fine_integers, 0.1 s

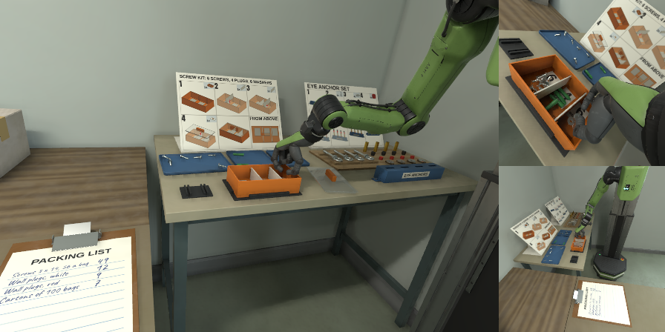R 346 -349 841, 0 10 -100, 52 -85 -8, 7, tips 18 30 107, 18 60 108, 7 45 63, -10 44 56. Base. Camera 608 359 1156, -20 -91 -37, -98 17 11
34561,-34919,84123,-29351,-8176,-420,718,1770,3012,10750,1847,5987,10789,661,4472,6261,-1005,4356,5610,0,0,0

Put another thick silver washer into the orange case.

33948,-36052,85605,-29677,-8546,-215,1424,1770,2512,10750,1747,6787,10789,661,4372,6761,-1005,4156,6010,1,0,2
